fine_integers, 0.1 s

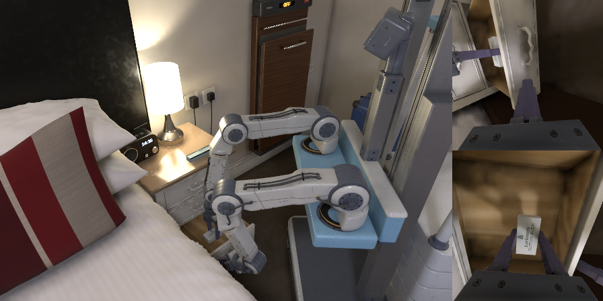R 694 -94 72, 1 0 -100, -70 71 0, 43. L 645 53 76, 51 -51 -69, -48 50 -72, 0. Camera 551 867 1155, 7 -83 -55, -100 -7 -2
69391,-9403,7162,-11908,29007,-41,4312,64513,5337,7609,-9990,24401,-10336,0

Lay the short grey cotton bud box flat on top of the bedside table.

70258,-8501,14309,-11929,29044,-27,3570,64508,5356,7614,-9988,24404,-10331,0
